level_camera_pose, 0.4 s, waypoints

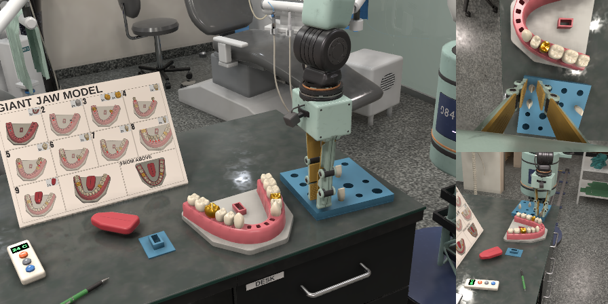R 168 637 1040, 0 100 0, -32 0 95, 29. Base. Camera 689, -3 45 89, 100 6 0
R542659510500600500468500595029 B500500500

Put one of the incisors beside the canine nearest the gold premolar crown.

R542659510500600500468500595000
